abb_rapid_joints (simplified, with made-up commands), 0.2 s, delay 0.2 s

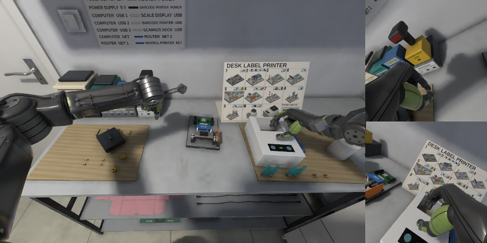R joints 96 87 -104 113 76 -30 31, 488 -353 971, 23 26 -94, 96 8 26, 29, tips 15 25 125, 23 69 125, 6 69 125, -10 40 66, -22 39 59. L joints 90 27 -93 92 50 -85 88, 586 113 957, 4 2 -100, -94 -34 -4, 0, tips 15 -36 124, 17 -55 125, 7 -45 63, -10 -42 56, -22 -42 51. Torso joints 406. Base. Head 0 44. Camera 105 -2 1379, 72 0 -69, 0 -100 0
T_ROB_R: MoveAbsJ [96.3,87.4,-104.0,113.2,75.9,-29.9,30.9], v10, fine, tool0;
T_ROB_R: g_MoveTo 29.4;
T_ROB_R: Set_thumb [14.9,24.7,124.5];
T_ROB_R: Set_index [23.4,69.1,125.0];
T_ROB_R: Set_middle [5.8,69.1,125.0];
T_ROB_R: Set_ring [-9.8,40.0,66.1];
T_ROB_R: Set_little [-21.5,39.4,59.5];
T_ROB_L: MoveAbsJ [89.9,27.2,-92.6,92.2,50.2,-84.7,87.7], v10, fine, tool0;
T_ROB_L: g_MoveTo 0.0;
T_ROB_L: Set_thumb [14.9,-36.2,123.8];
T_ROB_L: Set_index [16.6,-55.3,125.2];
T_ROB_L: Set_middle [6.6,-44.6,63.0];
T_ROB_L: Set_ring [-9.8,-42.1,56.2];
T_ROB_L: Set_little [-22.0,-41.7,51.3];
Set_torso [405.5];
Set_base [0.0,0.0,0.0];
Set_head [0.0,43.5];

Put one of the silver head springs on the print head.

T_ROB_R: MoveAbsJ [96.1,87.4,-104.1,113.2,75.5,-29.7,31.2], v10, fine, tool0;
T_ROB_R: Set_thumb [15.0,24.8,124.5];
T_ROB_R: Set_index [23.5,69.2,125.0];
T_ROB_R: Set_middle [5.9,68.5,124.9];
T_ROB_R: Set_ring [-9.8,40.0,66.2];
T_ROB_R: Set_little [-21.4,39.5,59.5];
T_ROB_L: MoveAbsJ [88.2,12.0,-91.5,84.5,49.0,-89.9,93.1], v400, fine, tool0;
T_ROB_L: Set_thumb [16.1,-46.6,120.4];
T_ROB_L: Set_index [17.6,-44.7,121.3];
T_ROB_L: Set_middle [6.6,-44.6,62.8];
T_ROB_L: Set_ring [-10.7,-43.0,55.2];
T_ROB_L: Set_little [-21.6,-41.3,51.6];
Set_torso [407.8];
Set_base [-0.1,-0.1,0.0];
Set_head [0.2,43.5];
